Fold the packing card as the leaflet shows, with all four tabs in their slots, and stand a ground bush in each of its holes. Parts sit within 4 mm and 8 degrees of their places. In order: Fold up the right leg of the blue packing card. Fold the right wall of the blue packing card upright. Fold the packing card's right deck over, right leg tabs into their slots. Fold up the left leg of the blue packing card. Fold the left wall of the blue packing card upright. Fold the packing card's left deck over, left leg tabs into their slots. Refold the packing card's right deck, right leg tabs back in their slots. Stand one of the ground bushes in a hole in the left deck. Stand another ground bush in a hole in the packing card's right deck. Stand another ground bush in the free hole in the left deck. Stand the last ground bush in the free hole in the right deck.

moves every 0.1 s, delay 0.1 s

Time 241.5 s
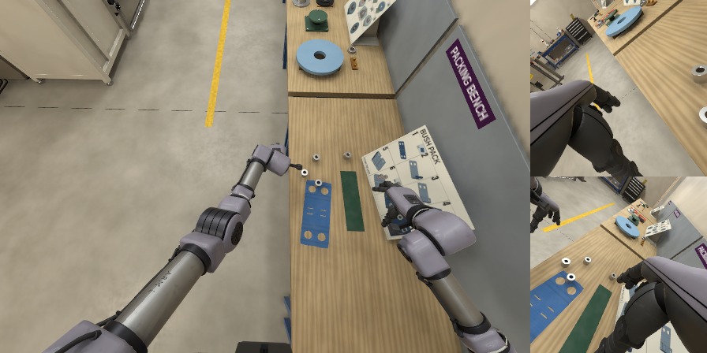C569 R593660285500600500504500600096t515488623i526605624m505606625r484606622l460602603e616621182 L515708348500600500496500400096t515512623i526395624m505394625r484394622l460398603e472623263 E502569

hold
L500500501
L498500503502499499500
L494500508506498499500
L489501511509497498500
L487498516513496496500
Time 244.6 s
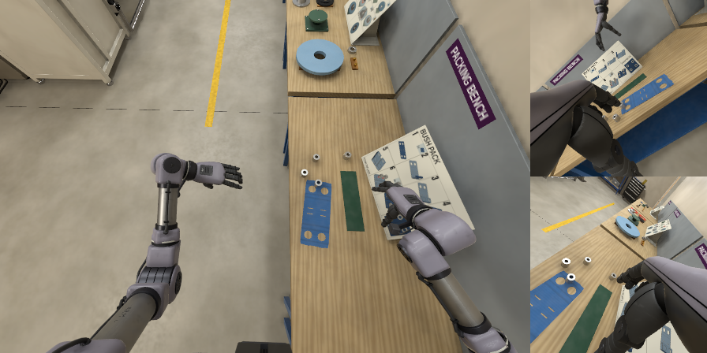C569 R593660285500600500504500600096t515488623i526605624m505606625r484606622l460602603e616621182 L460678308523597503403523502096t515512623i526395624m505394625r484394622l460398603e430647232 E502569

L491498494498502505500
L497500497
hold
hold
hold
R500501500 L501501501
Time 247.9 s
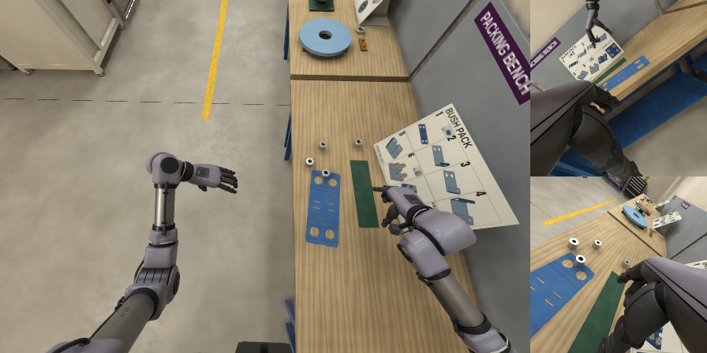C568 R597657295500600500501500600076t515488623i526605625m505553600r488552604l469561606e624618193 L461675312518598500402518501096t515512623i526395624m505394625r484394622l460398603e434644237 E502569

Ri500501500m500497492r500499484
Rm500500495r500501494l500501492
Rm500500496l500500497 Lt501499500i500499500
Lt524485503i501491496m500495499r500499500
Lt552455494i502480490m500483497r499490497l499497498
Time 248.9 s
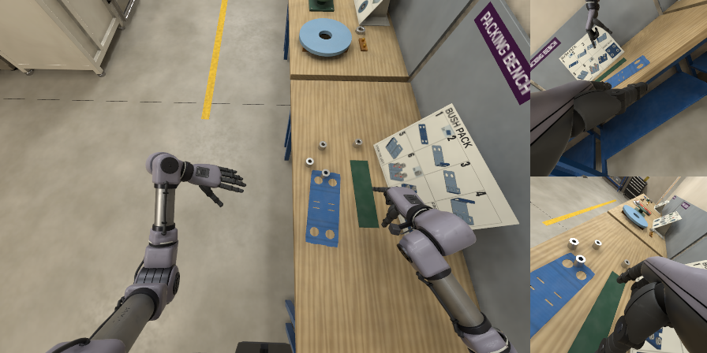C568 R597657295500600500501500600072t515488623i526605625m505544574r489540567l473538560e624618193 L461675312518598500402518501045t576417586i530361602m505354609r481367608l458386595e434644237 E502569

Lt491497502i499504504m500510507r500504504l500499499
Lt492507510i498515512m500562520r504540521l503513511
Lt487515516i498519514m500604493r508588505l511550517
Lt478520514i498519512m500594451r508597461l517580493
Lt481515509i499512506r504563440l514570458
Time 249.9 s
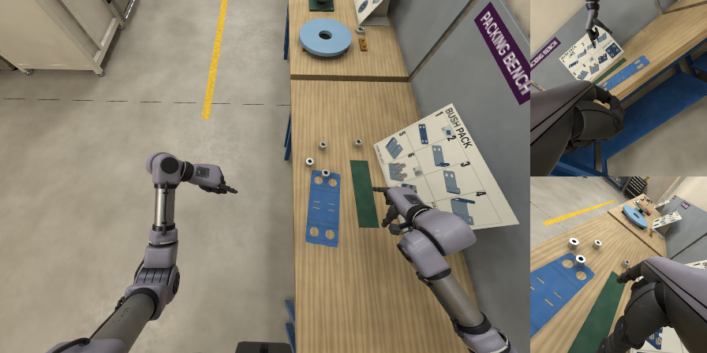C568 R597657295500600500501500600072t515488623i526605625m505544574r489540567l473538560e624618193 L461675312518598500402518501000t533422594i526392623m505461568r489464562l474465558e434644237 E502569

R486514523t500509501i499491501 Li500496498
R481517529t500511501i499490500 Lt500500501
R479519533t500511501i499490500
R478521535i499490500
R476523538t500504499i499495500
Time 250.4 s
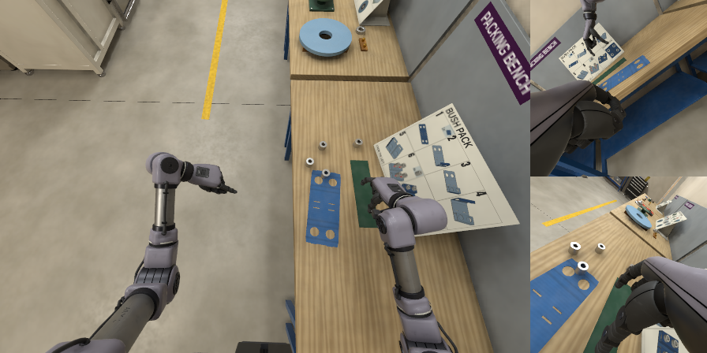C568 R590665307500600500501500600054t515499625i525593626m505544574r489540567l473538560e593642206 L461675312517598500402517501000t533422595i526394624m505460564r489463558l473464554e435644237 E502569

R476522538t500501498i500495500
R478521537t500504499i500495500
R479521536t500503500
R478522536t500504500
R479524535t500504500
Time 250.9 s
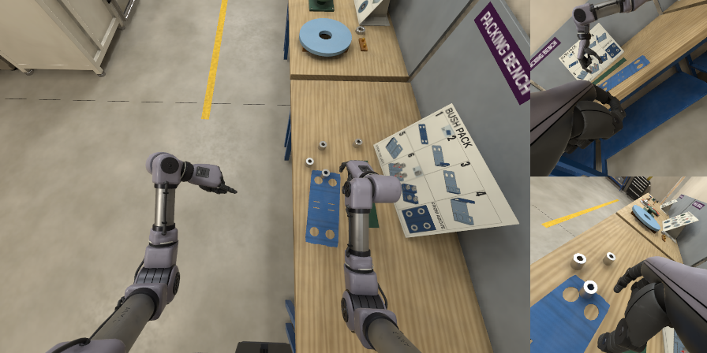C568 R577677327500600499501501600042t515506624i524583626m505544574r489540567l473538560e566648226 L461675312517598500402517501000t533422595i526394624m505460564r489463558l473464554e435644237 E502569

R481527531t500503500
R487523522t500501500i500497500
R495513511t500508500i499489499m500500498r500500498l500500498
Rt500501500i500501500m500500499r500500499l500499500
Rm500500501
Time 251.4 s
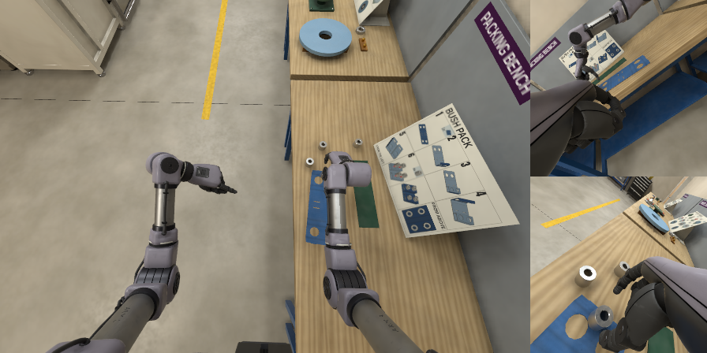C568 R568688340500600499501501600036t515510625i523579626m505544574r489540566l473538559e556645237 L461675312517598500402517501000t533422595i526394624m505460564r489463558l473464554e435644237 E502569

Rm500500501r500500501l500500501
Ri500502500
hold
hold
hold
R499510499t500503500i500497500
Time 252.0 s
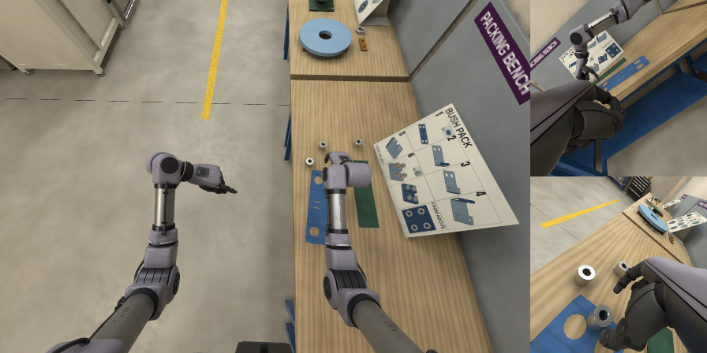C568 R569688340500600500501500600037t515511625i524582626m505544574r489540566l473538560e556645237 L461675312518598500402518501000t533422595i526394624m505460564r489463558l473464554e434644237 E502569

R498519499t500507500i500494500
R499519499t500510500i499490500
R500514500t500511500i499489500
R500508500t500510500i499489500
Rt500509500i500495500
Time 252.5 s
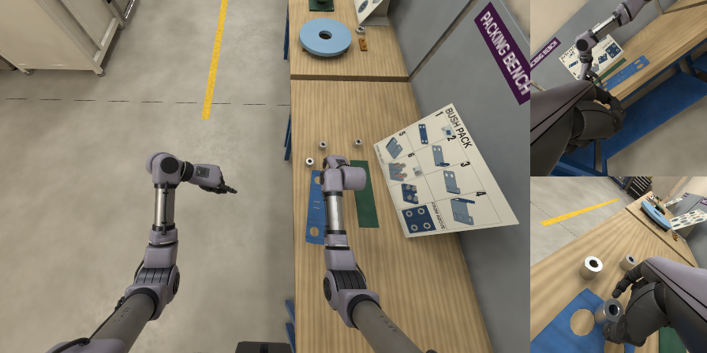C568 R568696340500600500501500600021t515521625i523571626m505544574r489540566l473538560e556645236 L461675312517598500402517501000t533422595i526394624m505460564r489463558l473464554e434644237 E502569

Rt500497500i500494500
R500499500t500503499i499495499
R500497500t501511497i499486496m500500497r500500497l500500498
R501493500t502522494i499482493
R503478502t503523494i499481493m500500497r500500497l500500497
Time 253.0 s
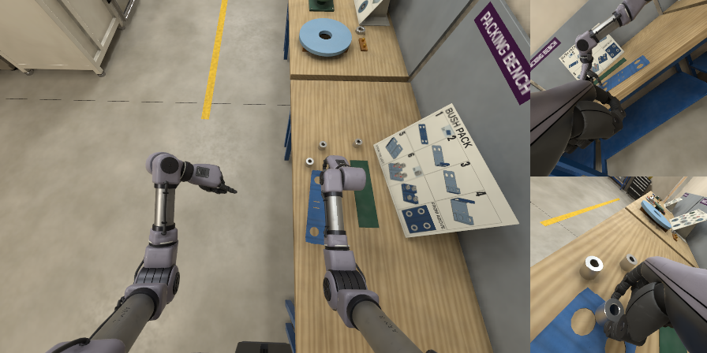C568 R568695340500600500501500600017t514523624i522566626m505544573r489540565l473538559e556645236 L461675312517598500402517501000t533422595i526394624m505460564r489463558l473464554e434644237 E502569

R506465507t503524494i498480493m500500497r500500497
R516470521t504523494m500500497r500500497l500500498
R525485533m500500497l500500498
R529498538m500500497r500500497l500500498
R526508534
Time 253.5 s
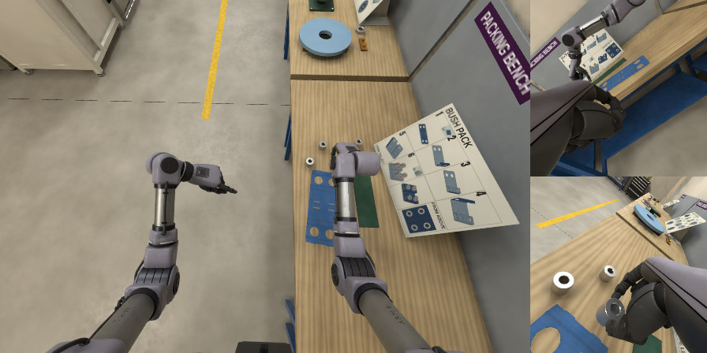C568 R576684350500600500501500600015t513525624i522566626m505544568r489540561l473538555e561642245 L461675312518598500402518501000t533422595i526394624m505460564r489463558l473464554e434644237 E502569

R517522522t505521494i498479492m500500497r500501497l500501498
R507531508
R501528500t506521494m500500497r500501498l500501498
R499517499
R499506500
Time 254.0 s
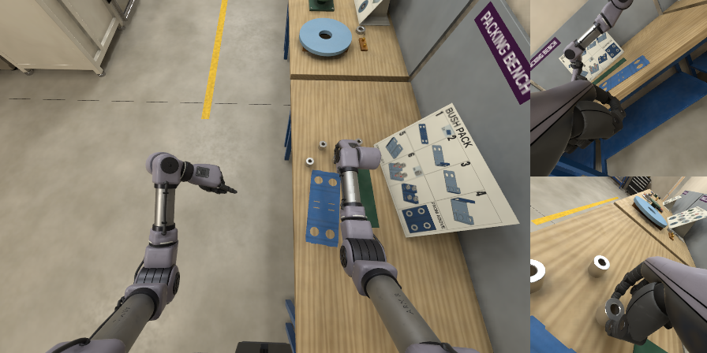C568 R582696358500600499501501600015t514525624i522566625m505544564r488541557l473539553e566636256 L461675312517598500402517501000t533422595i526394624m505460564r489463558l473464554e434644237 E502569

Rm500501499r500501499l500501498
hold
R500501500
hold
Rt503517496i498484495
R501501499t501506499i500495499
R502502499t500499500i500501500
R501501499
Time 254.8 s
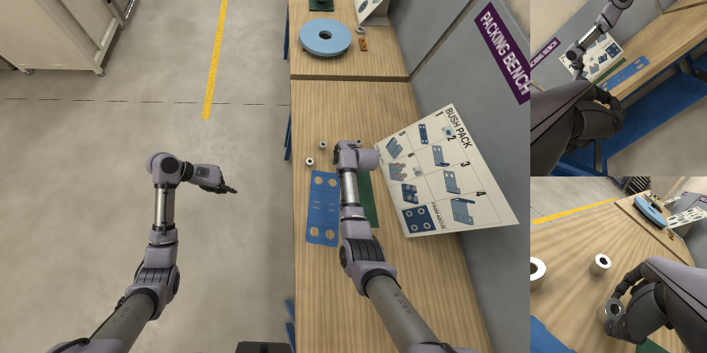C568 R582696358500600500501500600016t514524624i522566626m505545563r488542556l472540551e566637255 L461675312517598500402517501000t533422595i526394624m505460564r489463558l473464554e434644237 E502569

R501499500t500499500
R500492500t500499500i500500499
R500483499500499500500t500497500i500502500
R497473495500496500500t501494500i501507500m500499503r500499503l500499503
R494470490501491501500t501491500i501510501m500499507r500499505l500499504
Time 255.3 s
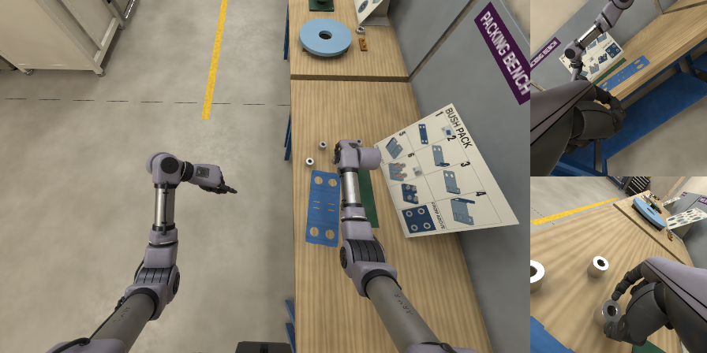C568 R582693357500600500501500600020t514522625i522568625m505545563r488542556l472540551e566637255 L461675312518598500402518501000t533422595i526394624m505460564r489463558l473464554e434644237 E502569

R490478486501486501500t500490500i501512500m500498508r500499505l500499505
R488489483501483502500t500493500m500499507r500499506l500499505
R487494482501482502500m500500505r500499505l500499504
R488496481501482502500r500499504l500499503
R487496481501482502500l500500502
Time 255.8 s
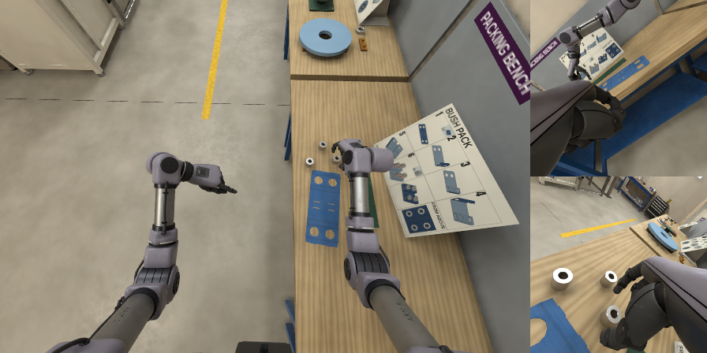C568 R577683350498600502476497597037t515511625i524582626m505543572r489540564l473538557e570641247 L461675312518598500402518501000t533422595i526394624m505460564r489463558l473464554e434644237 E502569

R487497481501482502500r500500501
R487497482501482502500r500500501
R488496482501481502500
R487497482501481503500
R487497482501482503500
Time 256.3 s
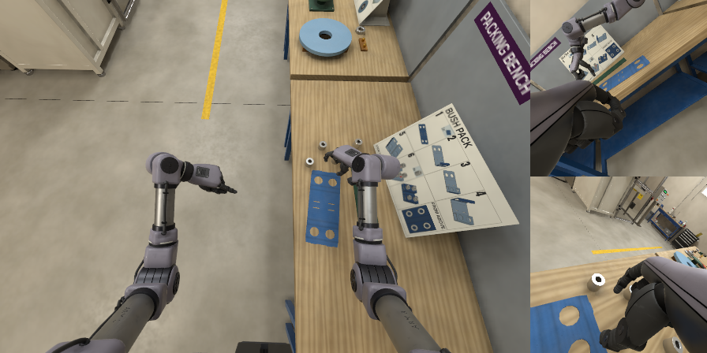C568 R570681340495600504445494583038t515510625i524582625m505543574r489540566l473538559e574643241 L461675312518598500402518501000t533422595i526394624m505460564r489463558l473464554e434644237 E502569

R487497481502482502500
R486497481502481502500
R486497482501482502500
R487497483501482502500
R487497482501481502500
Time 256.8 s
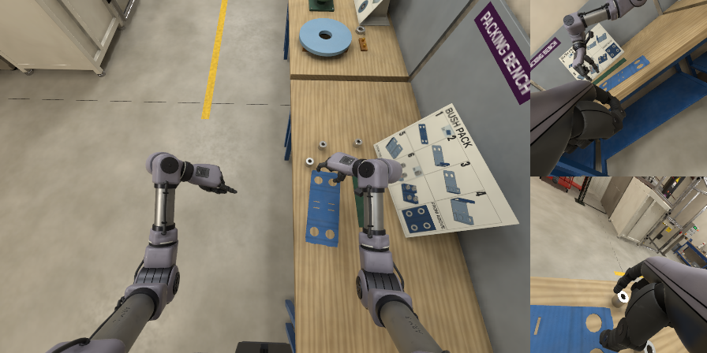C568 R563679330490599504421490561038t515510625i524582625m505543574r489540566l473538559e577643237 L461675312518598500402518501000t533422595i526394624m505460564r489463558l473464554e434644237 E502569

R487497481501481502500
R487497482501482502500
R488497483501482502500
R487496482501481502500
R487496482501482502500
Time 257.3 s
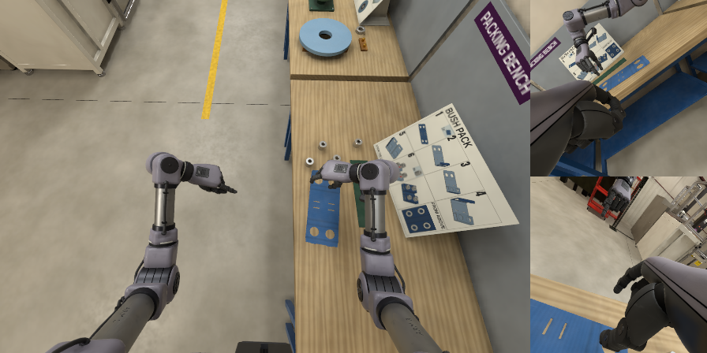C568 R556677320486599503406486531038t515510625i524582625m505543574r489540566l473538559e577644235 L461675312517598500402517501000t533422595i526394624m505460564r489463558l473464554e434644237 E502569

R487496482501482502500
R488496483501483502500
R492498490500489501500
hold
hold
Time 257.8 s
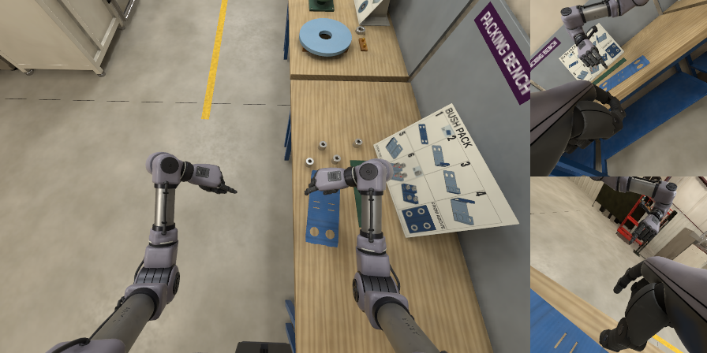C568 R550675311483599501401483501038t515510625i524582625m505543574r489540566l473538559e574644235 L461675312517598500402517501000t533422595i526394624m505460564r489463558l473464554e434644237 E502569

hold
Rt505502500i500504500m500500502
Rt531519498i502516499m500499515r500499507l500499501
Rt551543486i504536491m500528545r500508533l501498514
Rt550564468i505547480m500581545r497550553l496522540
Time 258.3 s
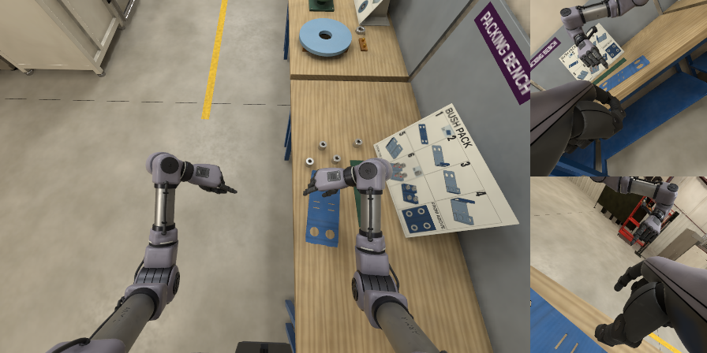C568 R550675311483599500401483501034t533518625i525592625m505542583r489539570l473537560e574644236 L461675312518598500402518501000t533422595i526394624m505460564r489463558l473464554e434644237 E502569

Rt520572455i505543475m500602517r492594533l487566538
Rt489558461i503525482m500581488r491597499l483581514
Rt482533478i501511489m500536481r494562477l487561491
Rt492509495i500502498m500508494
Rt496497506i499493506m500481511r501495504l499504497
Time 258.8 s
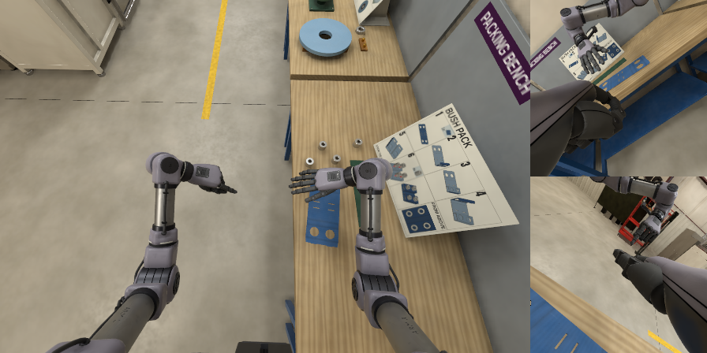C568 R550675311483599500401483501027t559602575i530641600m505647608r480642601l457615592e574644236 L461675312517598500402517501000t533422595i526394624m505460564r489463558l473464554e434644237 E502569

Rt492489514i498481516m500425514r505446522l504482510
Rt483483516i497476518m500397477r509402499l513438507
Rt477480515i498481512m500418443r508407457l516421474
Rt483487507r504445442l511441454
Rt490493502i499492504l504478457
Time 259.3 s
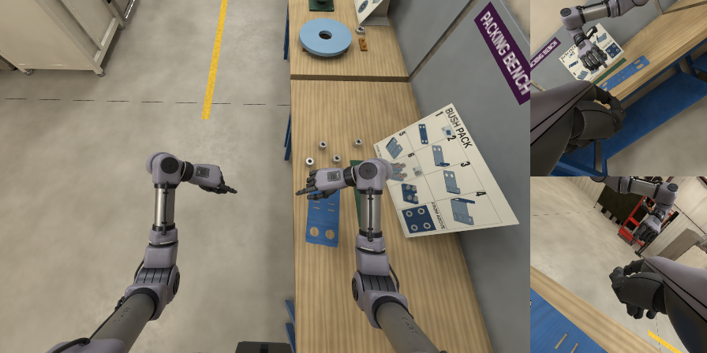C568 R550675311483599500401483501000t541583594i527617618m505540580r489540587l472544587e574644236 L461675312518598500402518501000t533422595i526394624m505460564r489463558l473464554e434644237 E502569

Rt496497501m500500492r500499487l500498484
Rt497498501r500501494l500500495
Ri500498501r500501495l500500497 E492500
Rt499500499l500501497 E469500
E436500
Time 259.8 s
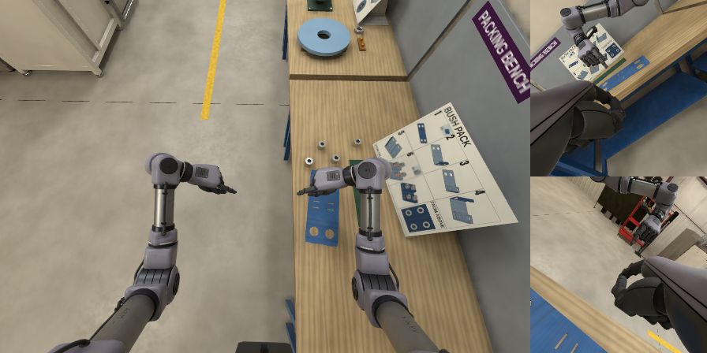C568 R550675311483599500401483500000t533578596i526611621m505540564r489537559l473536555e574644236 L460675312517598500402517501000t533422595i526394624m505460564r489463558l473464554e434644237 E501569

Rt500500499 E403500
E380500
E372501
E382501
E407501
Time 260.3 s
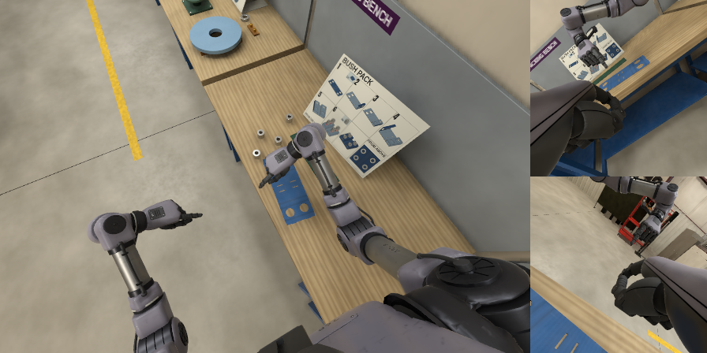C568 R512678319485599492412483456000t533578595i526610621m505540564r489537558l473536554e568646263 L432677279516598508412518456000t533422595i526394624m505460564r489463558l473464554e443646201 E469569

E442500
hold
hold
hold
hold
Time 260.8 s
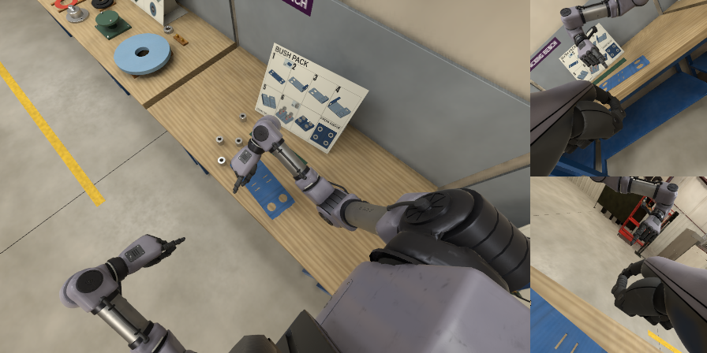C569 R482678318488599488431483430000t533578595i526610621m505540564r489537558l473536554e554647283 L420678254512598512431518430000t533422595i526394624m505460564r489463558l473464554e455647183 E454569

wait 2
E502500
E518500
E547500
E582500
E610500
E625500
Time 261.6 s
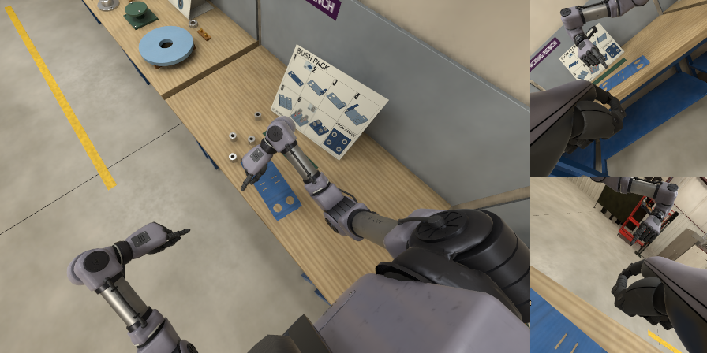C569 R486681318487599489425483436000t533578595i526610621m505540564r489537558l473536554e553650277 L417680260513598511425518437000t533422595i526394624m505460564r489463558l473464554e446650187 E463569

E623500
E603500
E569500
hold
hold
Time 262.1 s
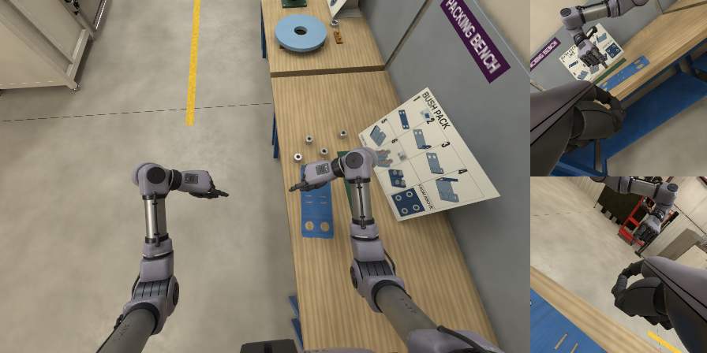C568 R540676313483599498402483491000t533578595i526610621m505540564r489537558l473536554e571644240 L451675305517598501402517492000t533422595i526394624m505460564r489463558l473464554e432645228 E497569

hold
hold
hold
hold
R485508499500499503500 L494506511500500502500
R469516499500497505500 L487511523500500504500
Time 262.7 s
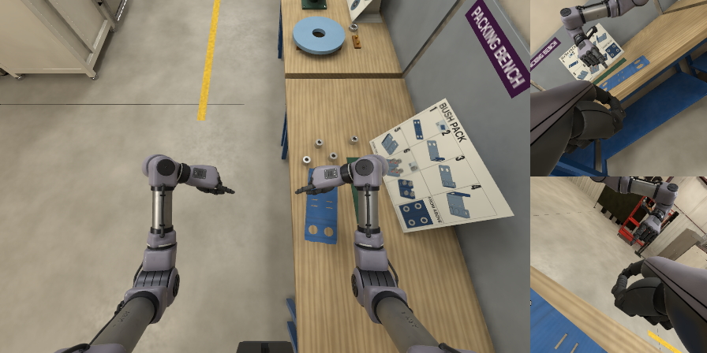C568 R546676309483599500401483499000t533578595i526610621m505540564r489537558l473536554e571644234 L456675309518598500402518500000t533422595i526394624m505460564r489463558l473464554e431645234 E500569

R461520499500496506500 L482513528500500505500
R462518500500496506500 L482512527500499505500
R464519498499497506500 L484513526500499505500
R463519499500497506500 L483514527501500505500
R463519499500496505500 L482514527501500505500
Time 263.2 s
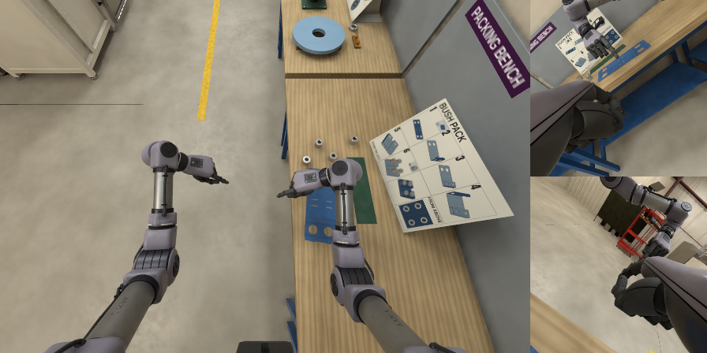C568 R527685309473596498404473494000t533578595i526610621m505540564r489537558l473536554e556645235 L448682323510600499400510499000t533422595i526394624m505460564r489463558l473464554e431639247 E500569

R466517499500496505500 L484512525500500505500
R479510499 L490507516500500504500
R494503500
R501501499500500500500
hold
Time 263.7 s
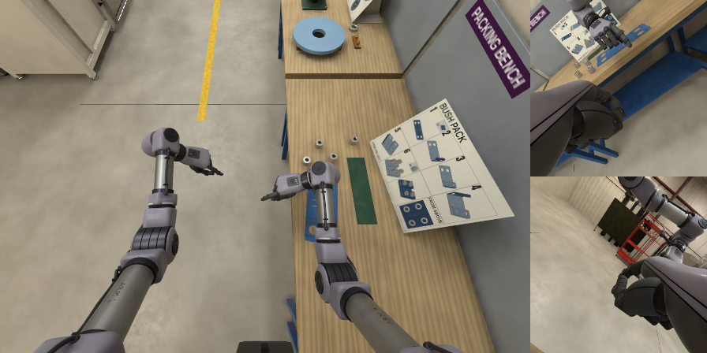C568 R513692308467594496406466489000t533578595i526610621m505540564r489537558l473536554e548644237 L441687332503600499400503499000t533422595i526394624m505460564r489463558l473464554e432633258 E500569

hold
B499500494
B496499484
B493499473
B490499462
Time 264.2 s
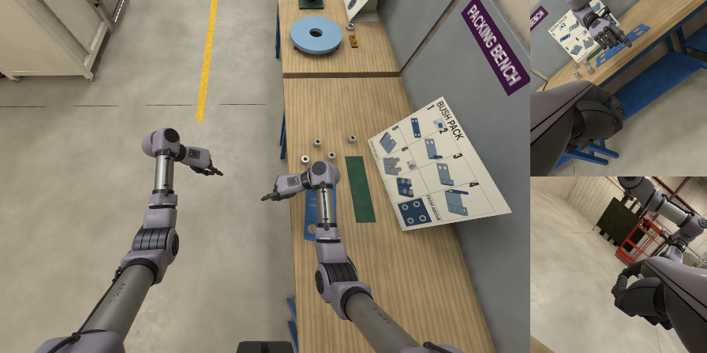C568 R514692308466594496407466490000t533578595i526610621m505540564r489537558l473536554e548644237 L442687333503600500400503500000t533422595i526394624m505460564r489463558l473464554e433633258 E500569

B487498452
B485498443
B483498436
B482498430
B480498425
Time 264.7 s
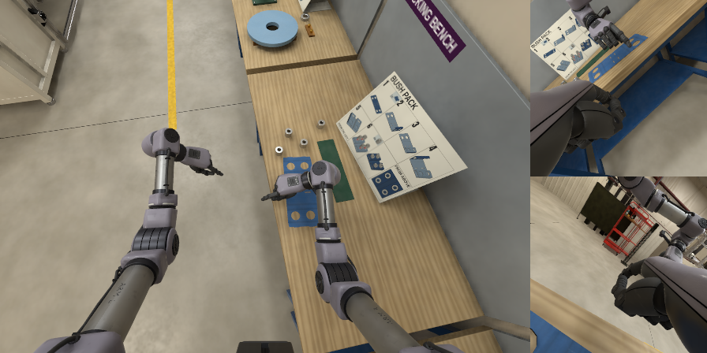C569 R520696302466594497406466492000t533578595i526610621m505540564r489537558l473536554e551648230 L449691329503600499400503503000t533422595i526394624m505460564r489463558l473464554e437637255 E500569

B479498422
B479497420
B480497421
B480498424
B480498426
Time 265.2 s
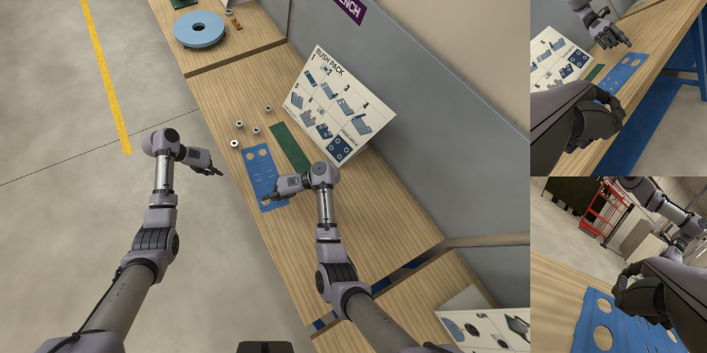C569 R516694303466594497406466492000t533578595i526610621m505540564r489537558l473536554e548646231 L444689329503600499400503502000t533422595i526394624m505460564r489463558l473464554e433634255 E500569

B482498432
B484498439
B487499447
B489499455
B491499466
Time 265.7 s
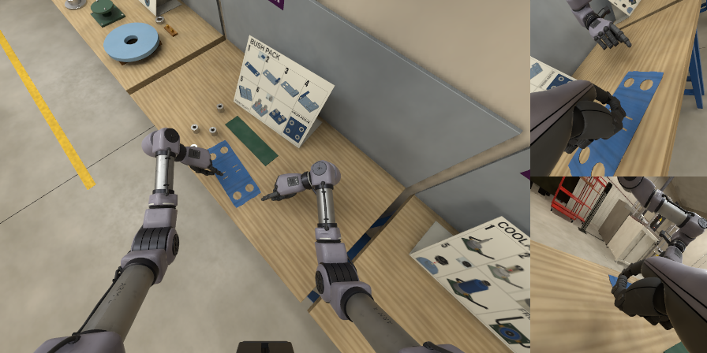C569 R515695306466594497406466491000t533578595i526610621m505540564r489537558l473536554e548647235 L444690332503600499400503501000t533422595i526394624m505460564r489463558l473464554e433635258 E500569

B494499478
R499500500 B497499489
hold
hold
hold
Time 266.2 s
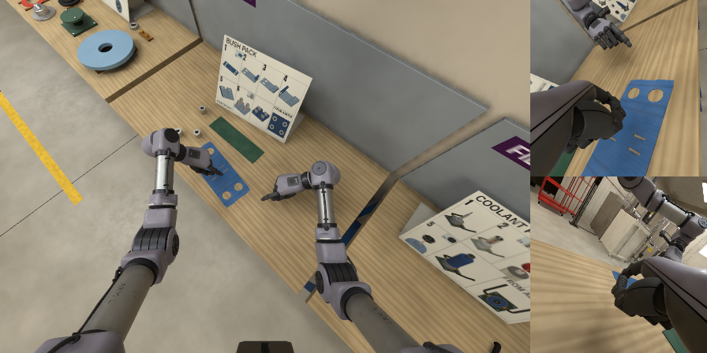C569 R512693306466594496407466489000t533578595i526610621m505540564r489537558l473536554e546645235 L440688330503600500400503499000t533422595i526394624m505460564r489463558l473464554e431633256 E500569

hold
R500500500 L500502500
R497501500 L498511498500499500500
R494503500 L497520496
R494505499 L497526496
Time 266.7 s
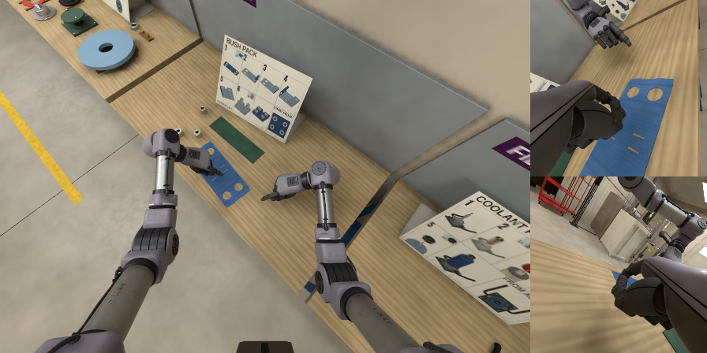C569 R512693306466594496407466489000t533578595i526610621m505540564r489537558l473536554e546645235 L440689330503600500400503499000t533422595i526394624m505460564r489463558l473464554e431633256 E500569

R495507499 L499527499
R497508500 L500522501
R497507500 L500516501
R497507500 L500512500
R497508499 L500508500
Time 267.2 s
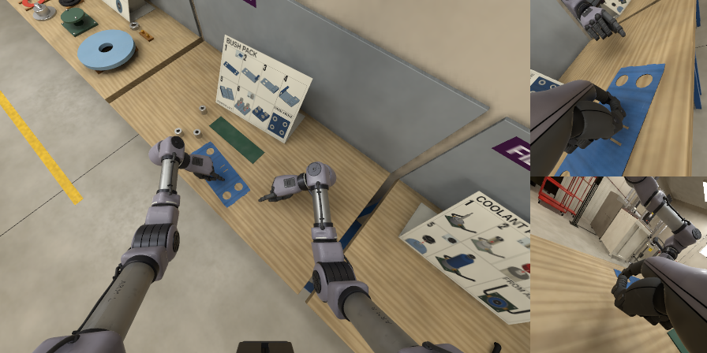C569 R509696306466594496407466489000t533578595i526610621m505540564r489537558l473536554e544644235 L439702329503600499400503498000t533422595i526394624m505460564r489463558l473464554e431632258 E500569

R498508499 L500505499i500497498
R498509499 L501506498i500497498
R498508499 L506506494i500497497
R497508499 L512505490
R498508498 L518505486i500498497
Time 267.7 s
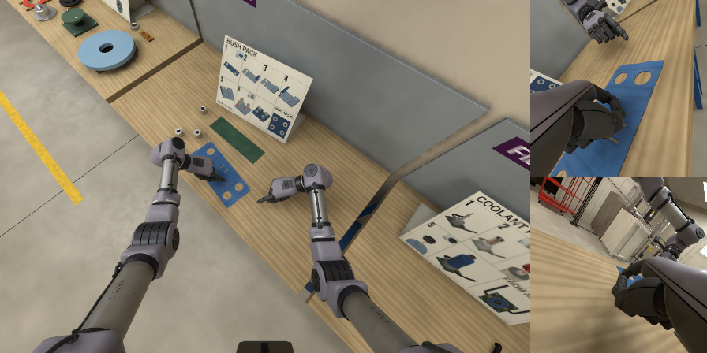C569 R508701305466594496407466489000t533578595i526610621m505540564r489537558l473536554e544644236 L440703329504600500400504499000t533422595i526391623m505460564r489463558l473464554e432632258 E500569

R498507498 L519504486i500499497
R498506499 L519503488
R498506499 L519502489i500501498
R498506499 L520502489i500501500
R497506499 L520502491
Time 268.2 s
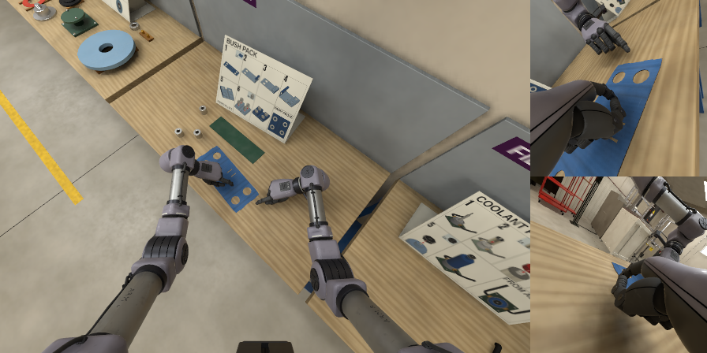C569 R506705305466594496407466489000t533578595i526610621m505540564r489537558l473536554e543644237 L449704323504600500400504498000t533422595i527389618m505460564r489463558l473464554e437638250 E500569

R497506499 L520502493
R498506500 L519502494i500501502
R503506500 L519502495i500502502
R508506500 L518502496
R515504501500501499500 L518503497i500502502
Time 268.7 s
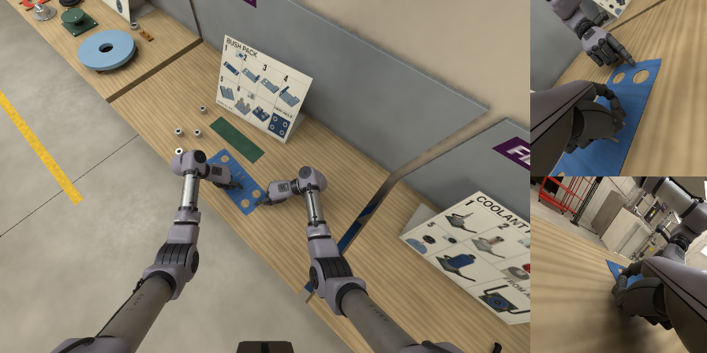C569 R505708305466594496407466489000t533578595i526610621m505540564r489537558l473536554e543643238 L459704320504600500400504498000t533422595i527388619m505460564r489463558l473464554e443640246 E500569

R519503502500501498500 L517503498i500503502
R522501504500502496500 L517503499
R523500507500503495500i500495502 L516503500i500503502
R524499510501503495500 L515504500i500503502
R522498512501502495500i499493503 L514504501
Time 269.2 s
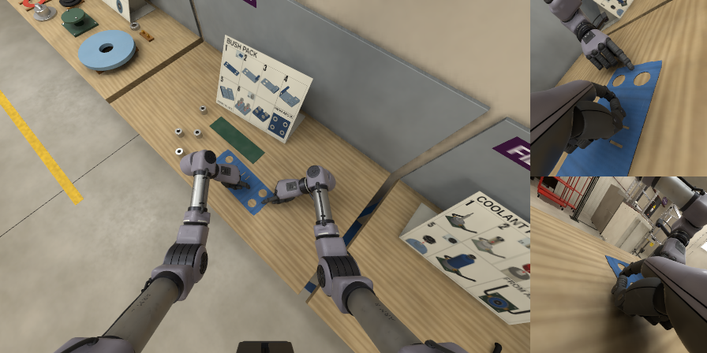C569 R515709307470595497405470492000t533578595i527615619m505540564r489537558l473536554e548644239 L467704321505600500400505498000t533422595i526390621m505460564r489463558l473464554e449640246 E500569

R521498513500502494500i499492503 L513504501i500501501
R520499514500503494500i499491503 L512504502
R518499515501503494500i499491503 L511504502
R516499515501503494500i499491503 L511504502
R512499515500503494500 L508504501i500501500
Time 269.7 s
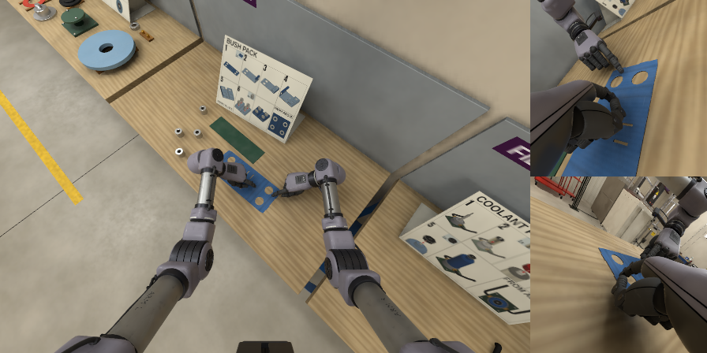C569 R525707314477597499403477495000t533578595i527613620m505540564r489537558l473536554e553642244 L473704323505600500400505499000t533422595i526390622m505460564r489463558l473464554e453639248 E500569

R511499515500502494500i499491503 L507504501
R510499514500502494500i499490504 L507504501
R508500513500501495500 L506503501
R506501511500501496500i499490503 L505503501i500502501
R505501510501501496500i499490503
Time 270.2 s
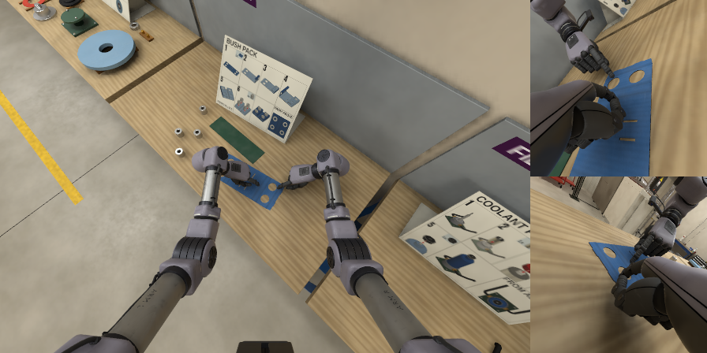C569 R530706322484599499401484498000t533578595i527611621m505540564r489537558l473536554e554638251 L476704324505600500400505499000t533422595i527389621m505460564r489463558l473464554e455637250 E500569

R503501507501501495500 L503503499
R502501504
R501499502500501496500 Li500503501
R502495501500501495500
R504491500500500494500
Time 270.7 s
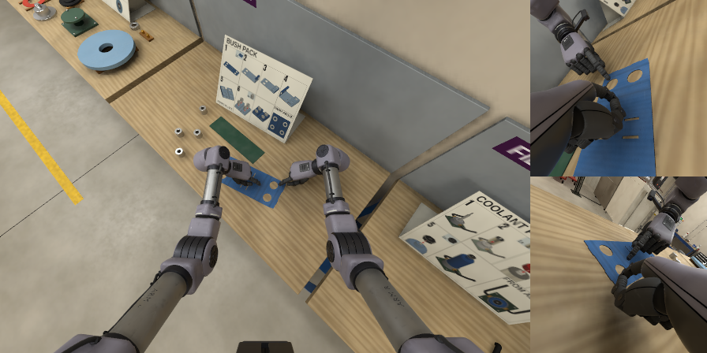C569 R531704325488599500401488498000t533578595i526609622m505540564r489537558l473536554e553636253 L477704325505600500400505498000t533422595i527389621m505460564r489463558l473464554e456637251 E500569

R507490499500500495500 Li500503502
R514491500500500495500i500504499 Li500504502
R520494500500500495500i501507498
R518498500500500496500i501508498
R513502500500500497500 L500504499
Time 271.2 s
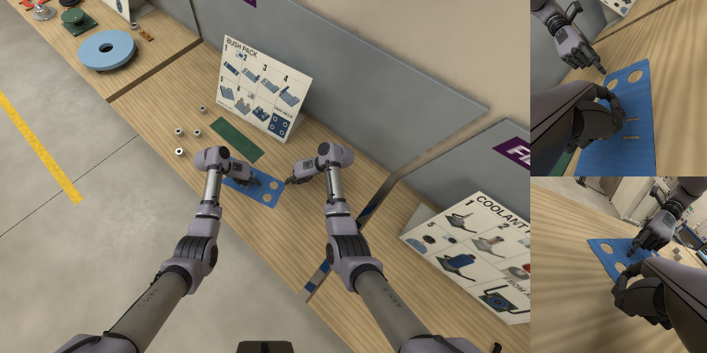C569 R537700325497600500400497498000t533578595i526605623m505540564r489537558l473536554e554638252 L477703325505600500400505499000t533422595i526389622m505460564r489463558l473464554e456637251 E500569

Li500502501
R502501500
Li500502500
Li500501500
R500500499 L500503498i500502500
R499499498 L500501498i500504501
